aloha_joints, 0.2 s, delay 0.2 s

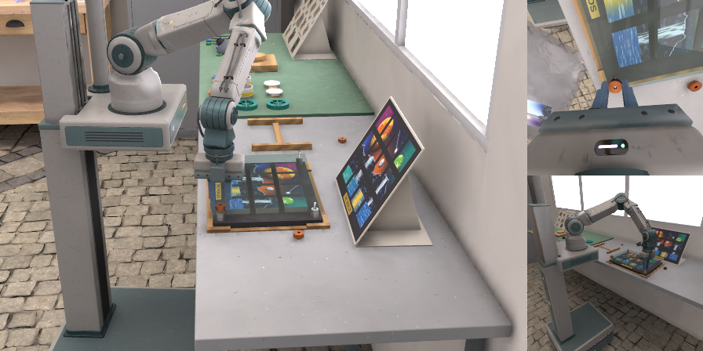R joints 17 64 -59 103 67 57 167, 339 -431 60, 0 0 -100, 100 -4 0, 23. Torso joints 611. Base. Camera 507 -1942 822, -4 91 -41, 100 4 0
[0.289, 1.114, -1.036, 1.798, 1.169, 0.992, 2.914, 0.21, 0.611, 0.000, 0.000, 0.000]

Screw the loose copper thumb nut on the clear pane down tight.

[0.325, 1.066, -0.970, 1.799, 1.108, 0.936, 2.500, 0.31, 0.611, 0.000, 0.000, 0.000]
